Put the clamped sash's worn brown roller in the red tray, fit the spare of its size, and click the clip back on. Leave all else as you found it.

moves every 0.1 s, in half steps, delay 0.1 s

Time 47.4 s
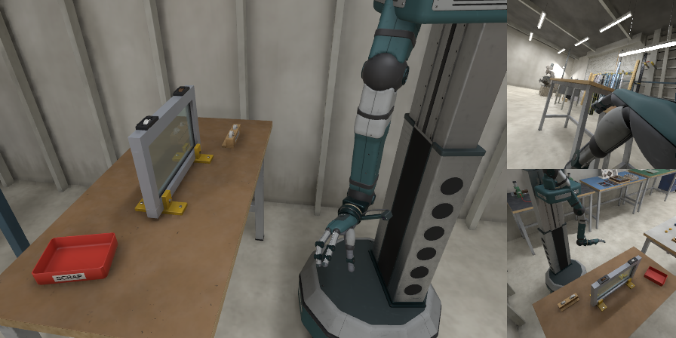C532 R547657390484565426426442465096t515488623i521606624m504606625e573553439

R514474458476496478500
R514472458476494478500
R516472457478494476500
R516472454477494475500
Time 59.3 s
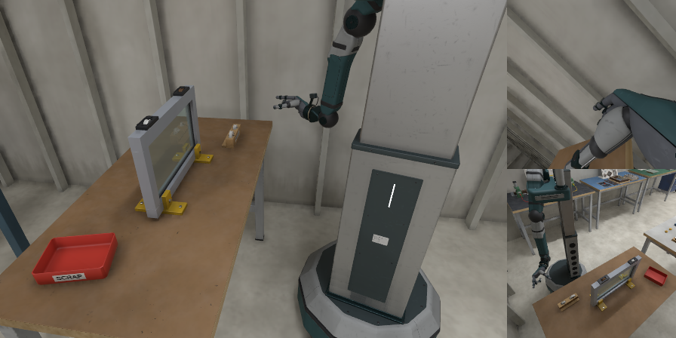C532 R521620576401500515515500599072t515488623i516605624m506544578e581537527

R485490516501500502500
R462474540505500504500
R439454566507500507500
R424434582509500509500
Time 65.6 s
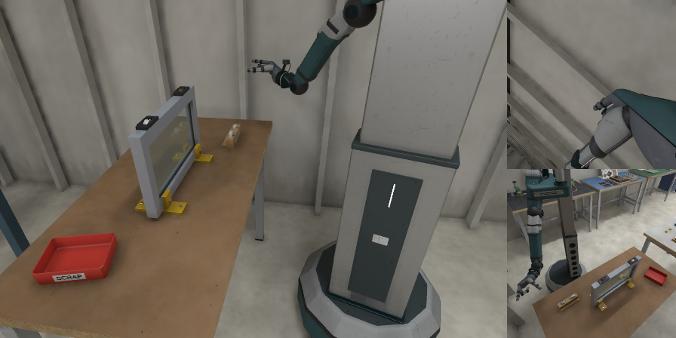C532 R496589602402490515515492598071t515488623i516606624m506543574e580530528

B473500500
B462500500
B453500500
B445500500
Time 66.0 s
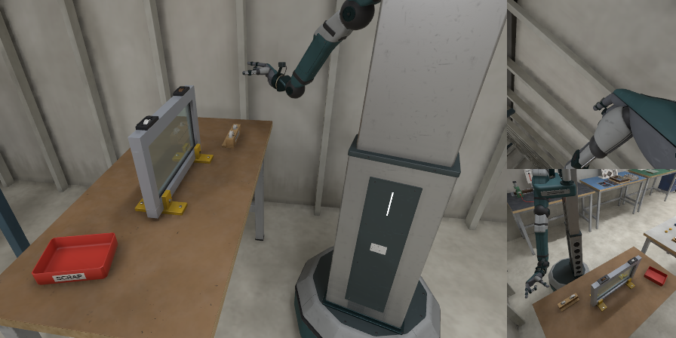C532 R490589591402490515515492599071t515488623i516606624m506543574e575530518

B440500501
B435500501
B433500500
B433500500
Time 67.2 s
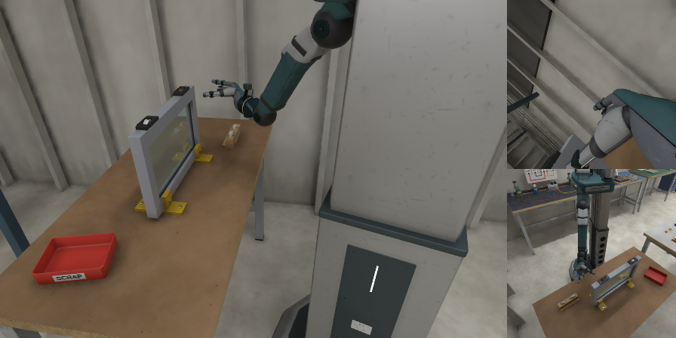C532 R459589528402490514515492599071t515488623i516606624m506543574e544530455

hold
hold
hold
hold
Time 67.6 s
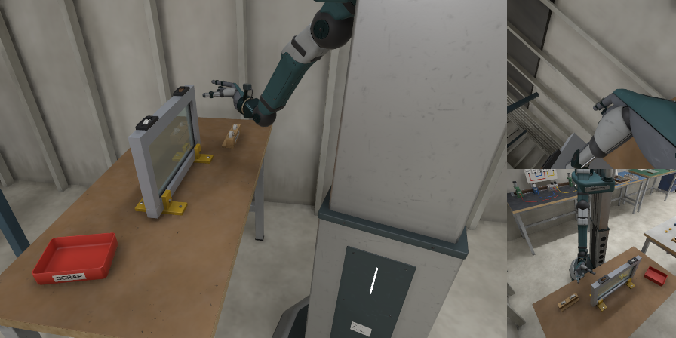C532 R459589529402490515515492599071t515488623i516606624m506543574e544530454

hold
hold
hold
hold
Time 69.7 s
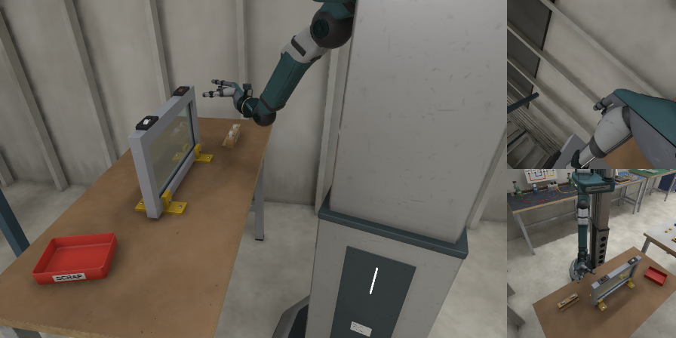C532 R459589529402490515516492598071t515488623i516606624m506543574e544530454

hold
hold
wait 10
R503500500
R503502500
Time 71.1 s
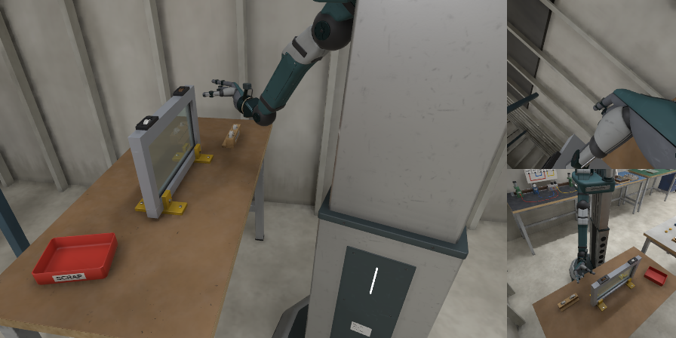C532 R459589529402490515516492598071t515488623i516606624m506543574e544530454

hold
R502500499500500500500
hold
hold
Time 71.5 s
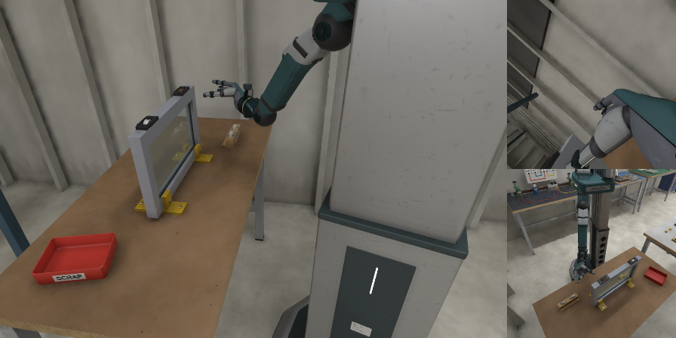C532 R460589529402490515516492598071t515488623i515606624m506543574e545531453

R502500499
R503502500
R503502500e498496504
R502502499e496494505
Re498498501
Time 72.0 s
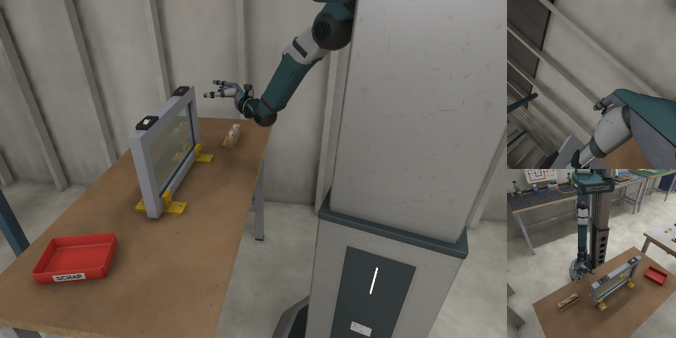C532 R460589529402490515516492598071t515488623i516606624m506543574e544531454

hold
hold
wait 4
R501498502
R500500500
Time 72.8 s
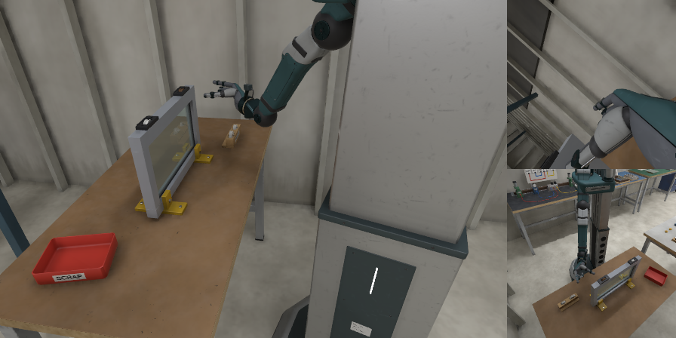C532 R460589529402490515516492598071t515488623i516606624m506543574e544530454

hold
hold
hold
hold
R501498502
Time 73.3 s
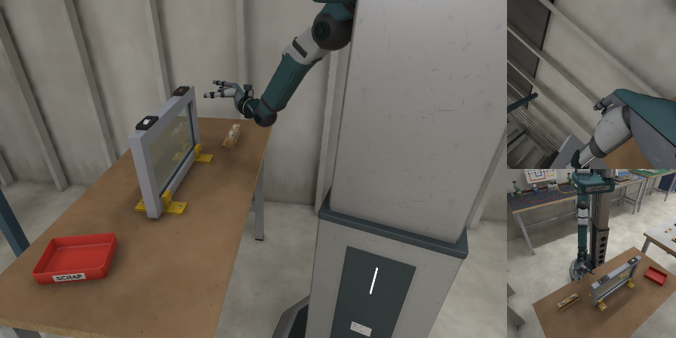C532 R460589529402490515516492598071t515488623i516606624m506543574e544531454

R500500500
hold
hold
hold
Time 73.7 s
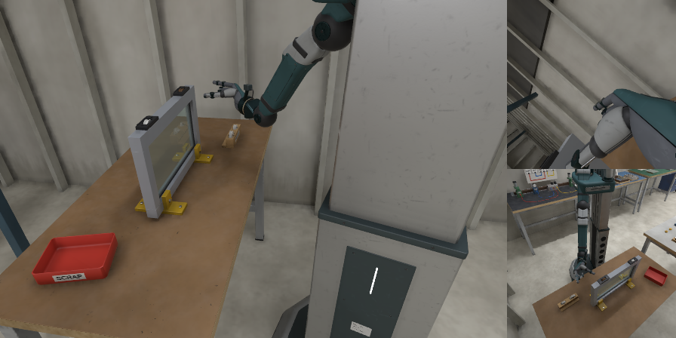C532 R460590529402490515516492598071t515488623i516606624m506543574e544531454

hold
R500498500
R496494505
R491490509
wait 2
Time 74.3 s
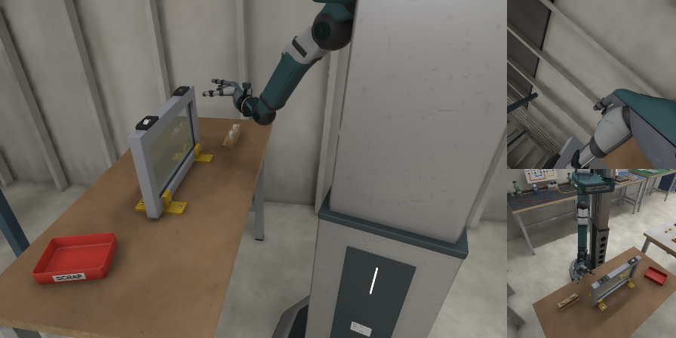C532 R459588530402490515516492598071t515488623i516606624m506543574e544531454

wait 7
R500498503
R500496503
R500498503
hold
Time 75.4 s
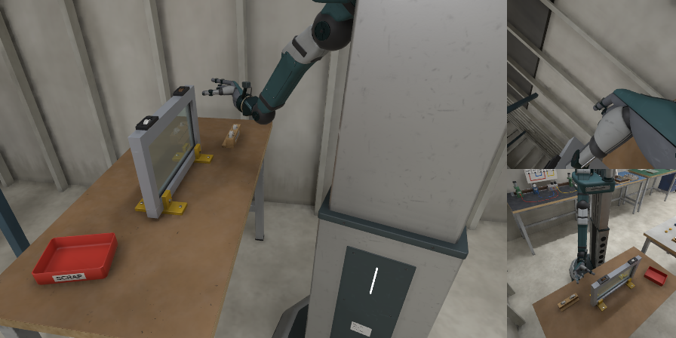C532 R459588531402490515516492598071t515488623i516606624m506543574e544531454

hold
hold
hold
R500498500
hold
hold
R500500500
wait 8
R500498500
R500496500501500502500
R500496500
R500498500
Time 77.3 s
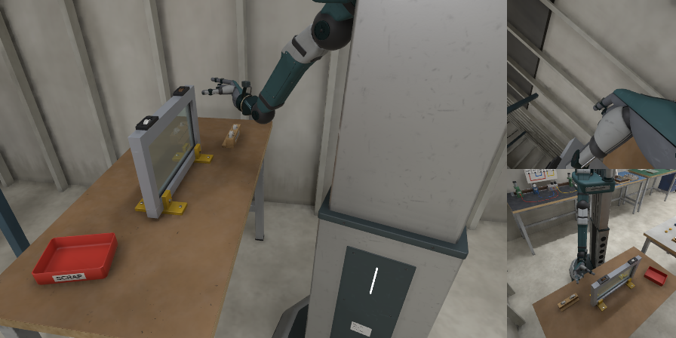C532 R458587531402490515516492598071t515488623i516606624m506543574e544530454

R500496500
R500496500501500502500
R500494500
R500496500501500502500
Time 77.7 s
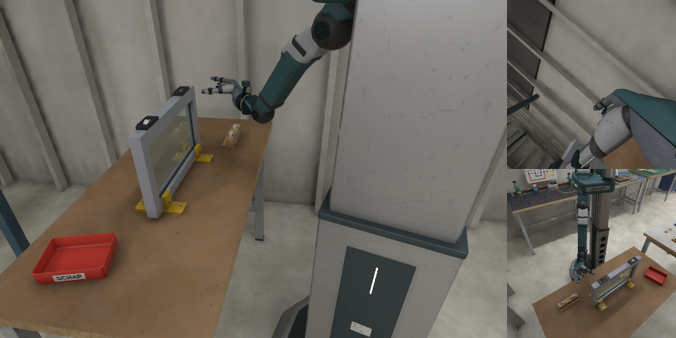C532 R458586531402489515516492598071t515488623i516606624m506543574e544530454

R500494500
R500494500503500500500
R500494500e503504498
R500494500501500502500
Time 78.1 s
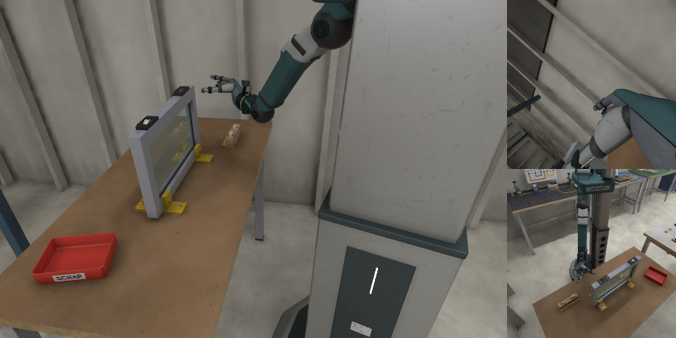C532 R458585531402488515516490598071t515488623i516606624m506543574e544530454

hold
R500494500501500502500
R500494500502500503500
R500494500
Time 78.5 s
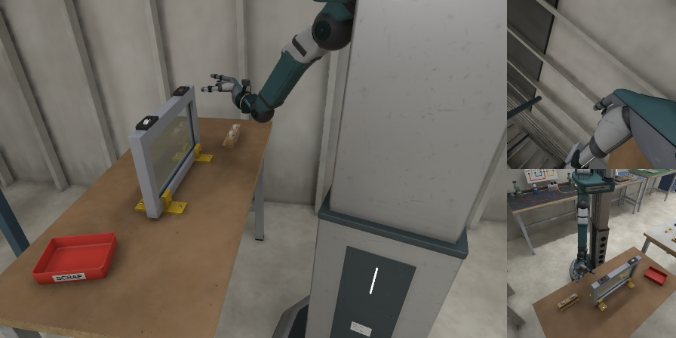C532 R458584531402487515516490598071t515488623i516606624m506543574e544531454

R498494501
R498494501501500502500
R500494500
R500496500503500500500
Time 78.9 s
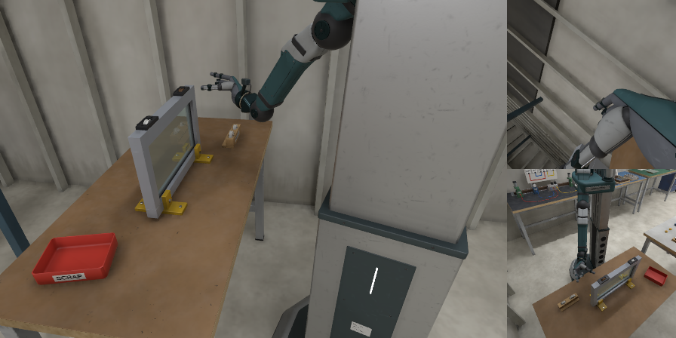C532 R458583531402485515516489598071t515488623i516606624m506543574e544530454

R502496499503500500500
R501494502501500502500
hold
R500498500
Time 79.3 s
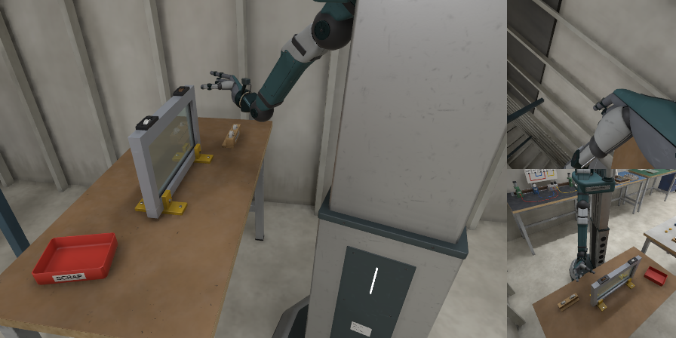C532 R458582531402485515517488598071t515488623i516606624m506543574e544530454

hold
R502498499501500502500
hold
R500500500
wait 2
R500498500
R500496500501500502500
R500500500500500500500
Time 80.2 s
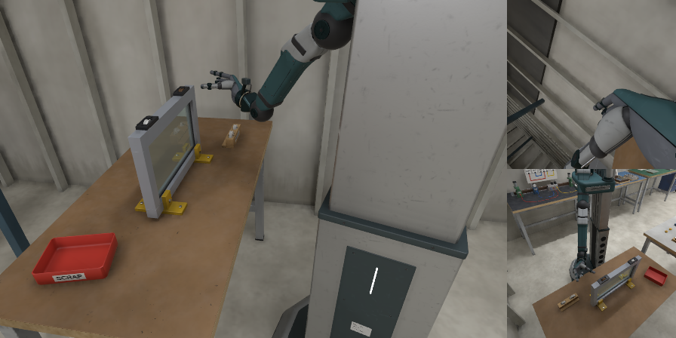C532 R458582531402484515517488598071t515488623i516606624m506543574e544530454

hold
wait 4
R500498500
R500496500501500502500
R502494499
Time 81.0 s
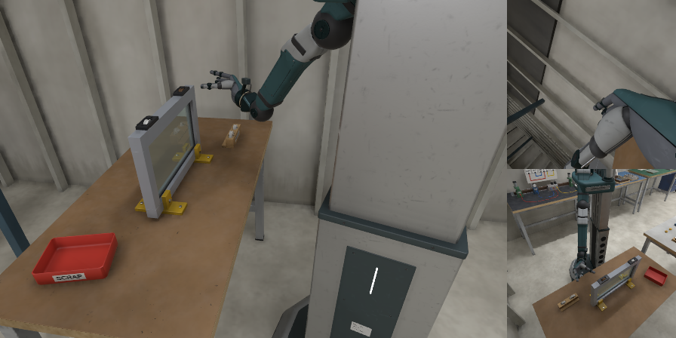C532 R458582531402484515517488598071t515488623i516606624m506543574e544530454

R502494499501500502500
R500496500501500502500
R500494500
R500494500501500502500
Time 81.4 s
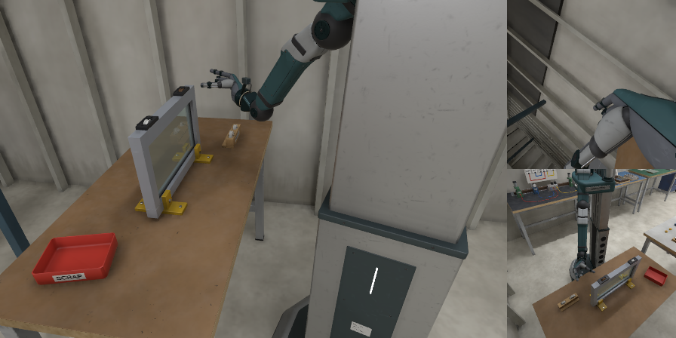C532 R458580531403483514517487598071t515488623i516606624m506543574e544530454

R500500500500500500500
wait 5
R500498500
R498498501
hold
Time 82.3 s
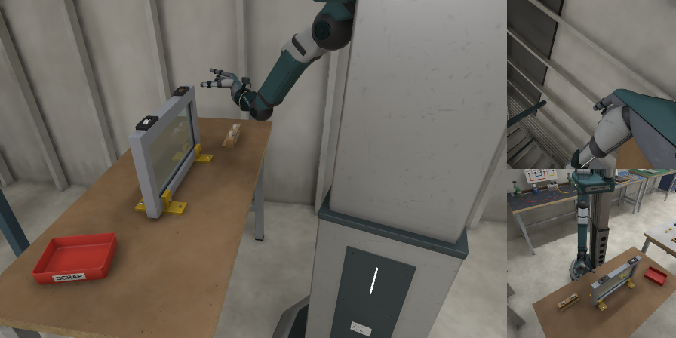C532 R458580531403482514517487598071t515488623i516606624m506543574e544530454

hold
hold
R500498500
R500496503
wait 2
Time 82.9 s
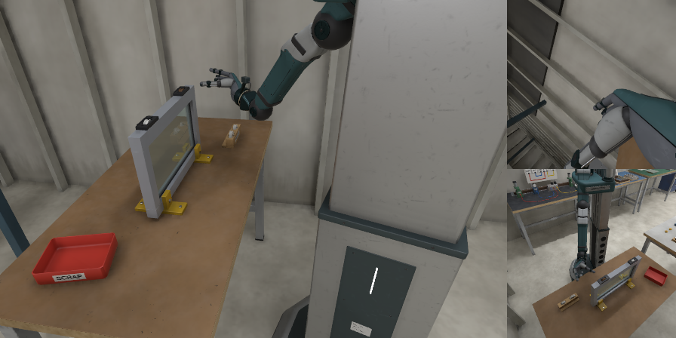C532 R458580532403482514517487598071t515488623i516606624m506543574e544530454

hold
R500498500
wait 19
R500504500e502506499
R500516500e502518499
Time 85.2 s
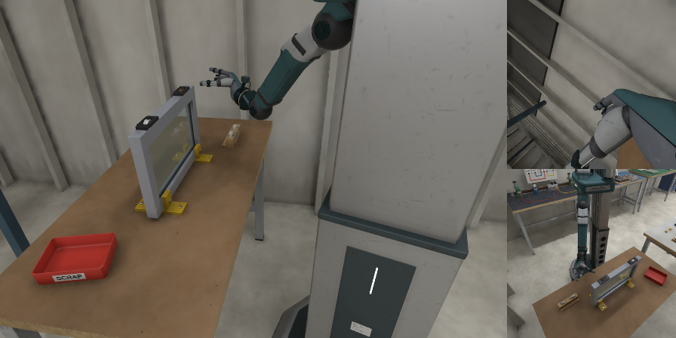C532 R457579532403482514517487598071t515488623i516606624m506543574e544530454

R500530500e500530500
R500532500e500532500
R500522500e500524500
R500508500e500510500
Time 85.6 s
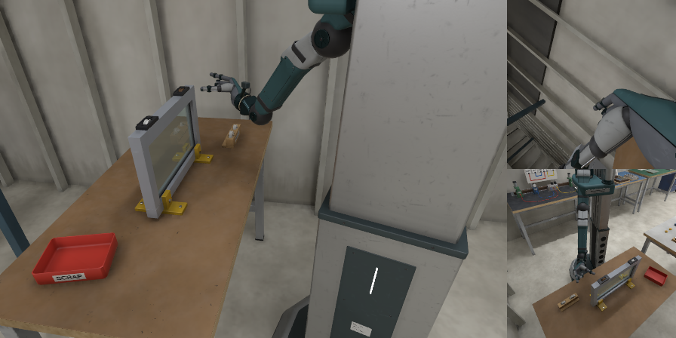C532 R457585532403482514517487598071t515488623i516606624m506543574e544536454

hold
hold
hold
R497494502
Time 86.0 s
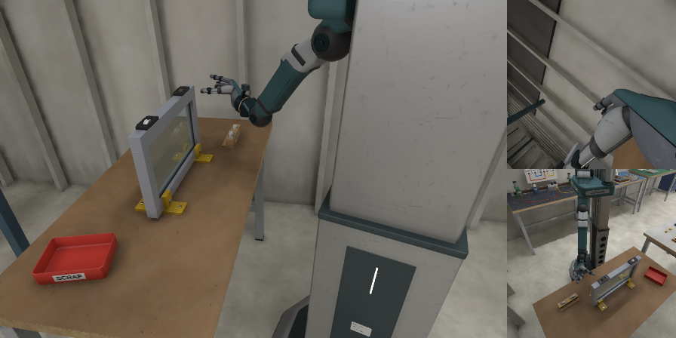C532 R457586532403482514517487598071t515488623i516606624m506543574e544537454

R495490506
R493488507e496494505
R494488509e495492506
R494488509e500500503
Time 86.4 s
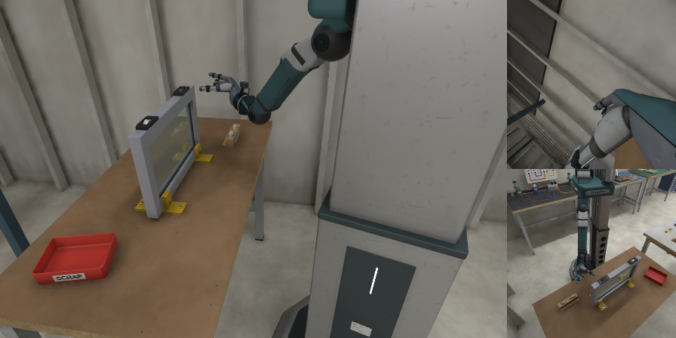C532 R456584533403482514517487598071t515488623i516606624m506543574e544537454

R496492505e502506499
R496490505e500504500
R495492506e497500502
R495490506e498502504
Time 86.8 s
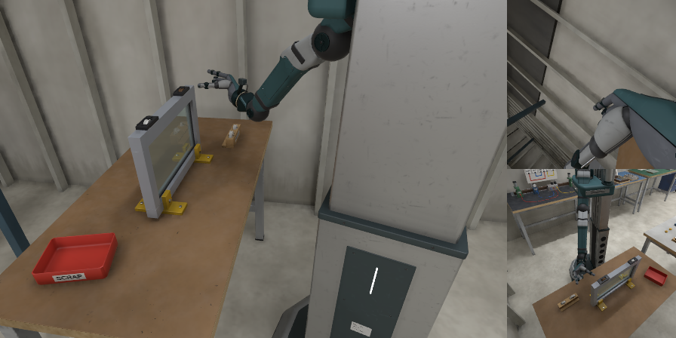C532 R455582534403482514517487598071t515488623i516606624m506543574e545537454

R495490506e498502501
R495490506e498502501
R496492508e498500504
R497492507e498502501
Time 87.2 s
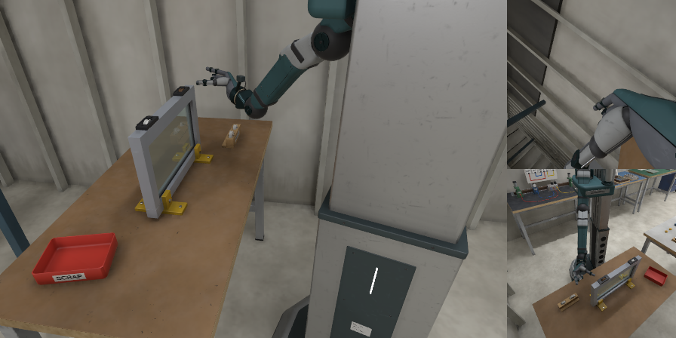C532 R454580536403482514517487598071t515488623i516606624m506543574e544536454

R496490505e502504499
R496490505e500504500
R496492505e498500501
R498494504e498502501
